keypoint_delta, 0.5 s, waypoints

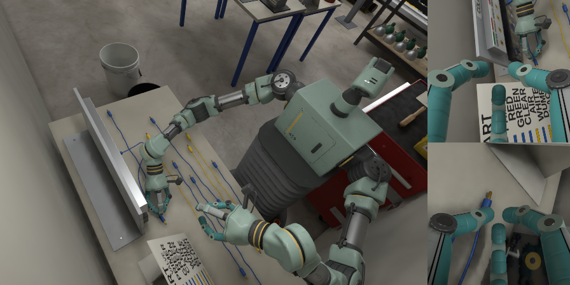R -12 967 295, 22 63 -75, -75 -39 -54, 12, tips 0 -15 146, 12 7 145, -12 7 145. L 107 641 199, -67 59 44, 66 22 72, 25, tips 0 21 146, 18 -10 147, -18 -10 146. Base. Camera 1018, 17 83 54, 98 -20 0

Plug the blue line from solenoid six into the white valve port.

R498534483527505517513495495t500494501i506504501m494504501 L500500500502501503496499497t500501500i501499500m499499500 B500501500
